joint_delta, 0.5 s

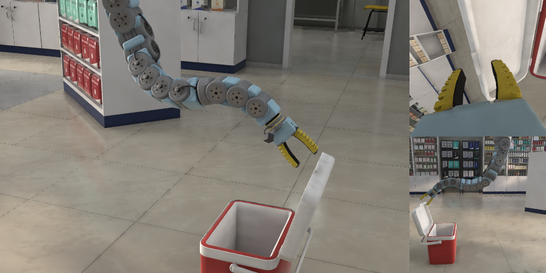R joints -9 9 18 18 -144 20 85, 829 -108 572, 71 2 -70, -70 -5 -71, 58. Torso joints 7. Base. Camera 1057 -1634 1166, -33 88 -33, 93 35 2

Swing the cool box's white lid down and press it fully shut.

R459506511486490492539499 T501 B500500500
